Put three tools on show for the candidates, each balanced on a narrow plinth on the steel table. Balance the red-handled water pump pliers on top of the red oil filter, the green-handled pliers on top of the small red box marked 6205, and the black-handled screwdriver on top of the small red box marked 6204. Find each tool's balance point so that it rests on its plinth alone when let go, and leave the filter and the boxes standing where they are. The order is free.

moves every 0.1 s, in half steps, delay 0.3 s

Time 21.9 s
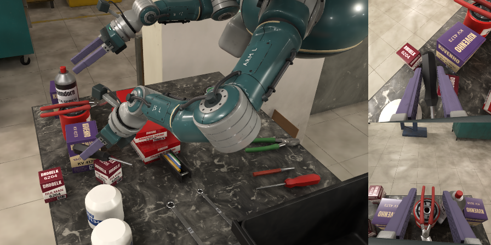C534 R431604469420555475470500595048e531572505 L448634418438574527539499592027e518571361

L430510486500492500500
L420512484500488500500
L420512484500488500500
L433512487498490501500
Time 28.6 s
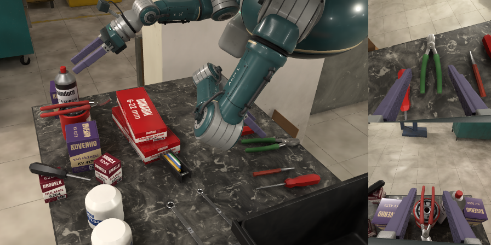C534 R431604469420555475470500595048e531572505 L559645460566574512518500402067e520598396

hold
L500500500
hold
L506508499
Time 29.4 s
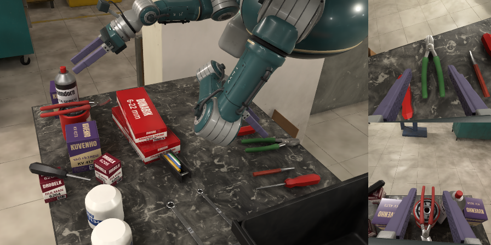C534 R431604469420555475470500595048e531572505 L561647461566574509513500401067e520599400

L528544502
L519534502
L514524502
L509514500
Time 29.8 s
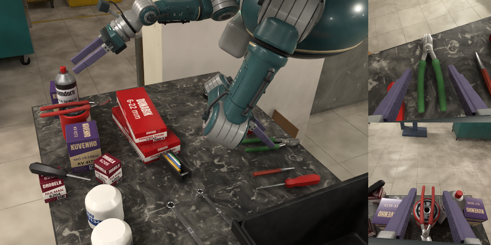C534 R431604469420555475470500595048e531572505 L568656461567574508513500401067e524601401

hold
hold
L500500500500500500460
L500500500500500500460
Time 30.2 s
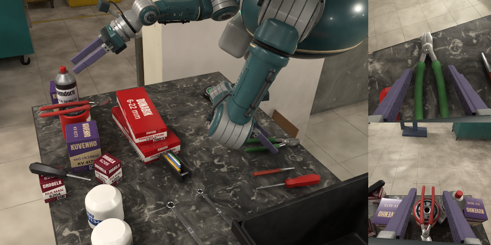C534 R431604469420555475470500595048e531572505 L570661461566574509513500401067e527602402

L500500500500500500460
L500500500500500500460
L500500500500500500460
L499500498500500500490
L499498498500500500490
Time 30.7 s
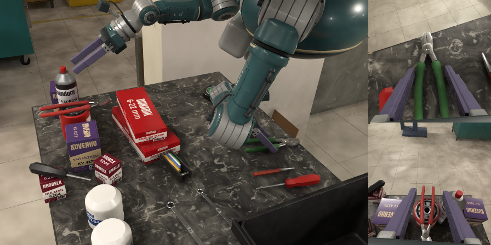C534 R431604469420555475470500595048e531572505 L570661461566574509513500401052e527603402

L499486498500500500490
L497468499
L490450498
L485442496
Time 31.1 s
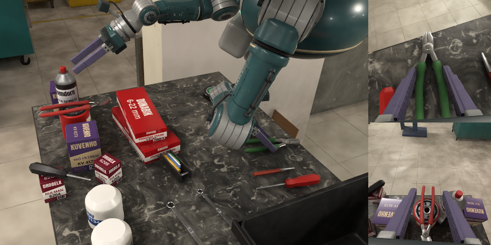C534 R431604469420555475470500595048e531572505 L570660461566574509513500401050e527602402

L485448496e489492492
L489462496
L495480498
hold
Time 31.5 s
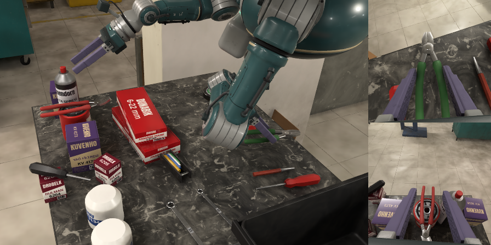C534 R431604469420554475470500595048e531572505 L568651460566575509513500401050e524601400

hold
hold
L487496491500496500500
L470492481500490500500
L448486468500482500500
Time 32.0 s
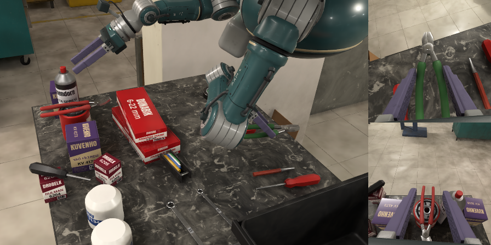C534 R431604469420555475470500595048e531572505 L567647460566574509513500401050e523600399

L435484459500476500500
L419482449500472500500
L410480445500468500500
L406478442499468498500
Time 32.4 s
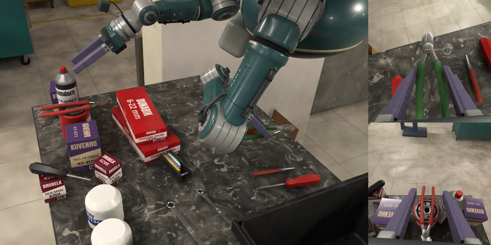C534 R431604469420555475470500595048e531572505 L561645456565574513520500402050e521598393

L406478442499468498500
L404480443500468500500
L405480440500468500500
L405480440500468500500
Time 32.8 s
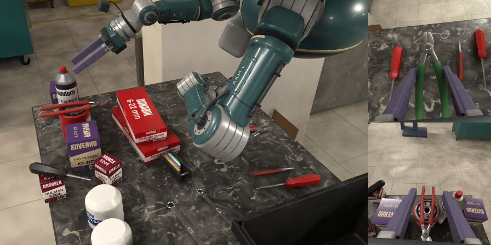C534 R431604469420555475470500595048e531572505 L543641445561574527541500409050e518588375

L403478441500468500500
L403478441498466501500
L402478439498466501500
L402480439500468500500
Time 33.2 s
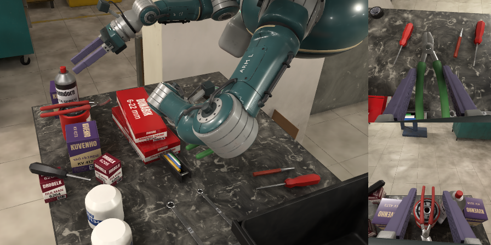C534 R431604469420555475470500595048e531572505 L524637433554574541560500420050e518575364

L403480441500468500500
L413480447498470501500
L427482454498474501500
L444488465500482500500
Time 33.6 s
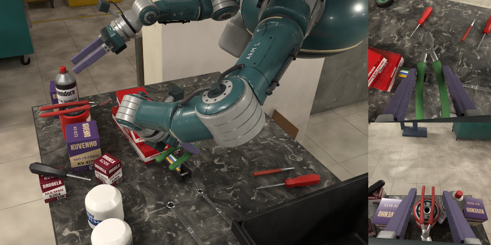C534 R431604469420555475470500595048e531572505 L504633421543574552577500437050e518566359

L462492477500488500500
L481496489500494500500
hold
hold
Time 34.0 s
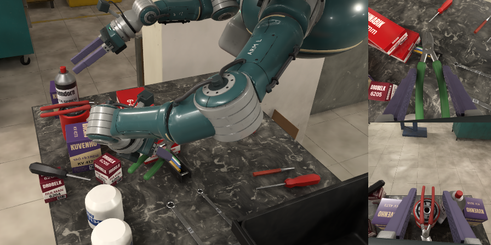C534 R431604469420555475470500595048e531572505 L488629411532574559588500452050e517564359

hold
L488504508500496500500
L473508518500490500500
L453514530500484500500
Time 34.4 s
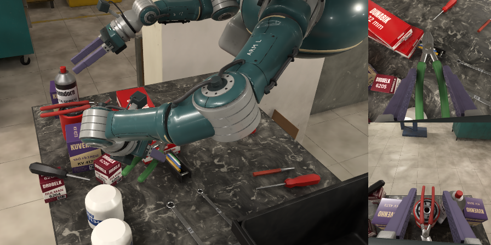C534 R431604469420555475470500595048e531572505 L486629410531574560589500454050e517564359

L440518537500478500500
L428520543500474500500
L424522545501474502500
L426522544501474502500
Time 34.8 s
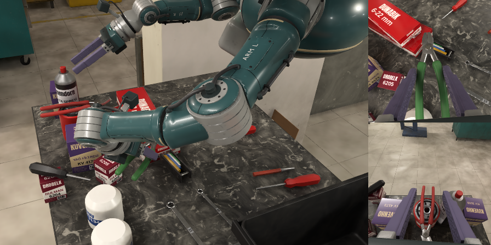C534 R431604469420555475470500595048e531572505 L480631414526574562592499461050e515568362

L431522541499474503500
L443520533498480501500
L456520524500486500500
L475524513501492502500
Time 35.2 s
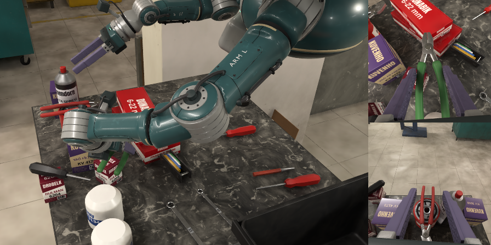C534 R431604469420555475470500595048e531572505 L465636423515574566598499479050e509575372

L491530504499496503500
L498526501
L500518500
L499508498
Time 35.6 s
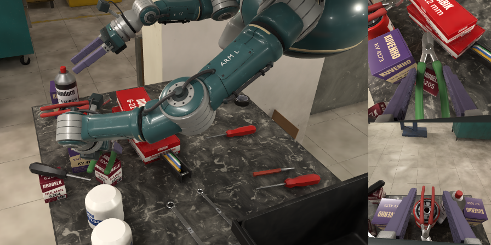C534 R431604469420555475470500595048e531572505 L458641428509574567599500487050e504577380

L499504498500500500514
L498500501500500500508
hold
hold
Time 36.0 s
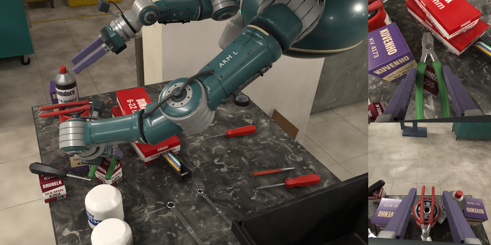C534 R431604469420555475470500595048e531572505 L458644428508574567599500488050e504579383

hold
hold
L502484499
L502468499
L505450497
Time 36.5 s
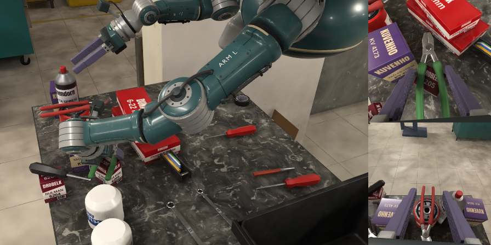C534 R431604469420555475470500595048e531572505 L457644428508574567599500487058e504579383

L514444497502500499522
L538446492
L561452487
L574460487
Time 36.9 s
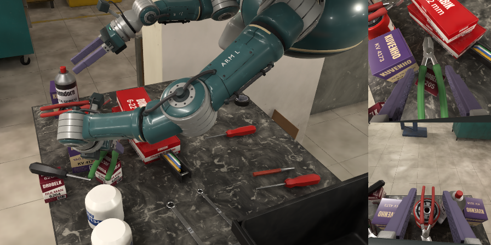C534 R431604469420555475470500595048e531572505 L458638428508574567599500488058e505577378

L572464491
L557472494
L539482494
L519490497
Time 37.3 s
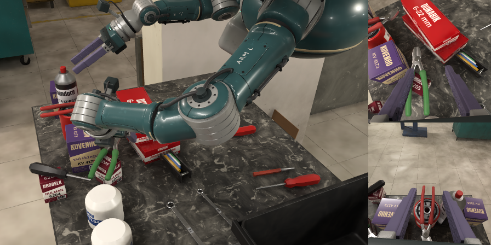C534 R431604469420555475470500595048e531572505 L468628425508574567599501488058e513570364

hold
hold
L500500500
hold
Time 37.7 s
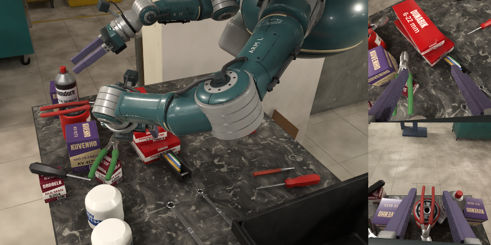C534 R431604469420555475470500595048e531572505 L477624424508574567599500488080e518562358

hold
hold
hold
hold
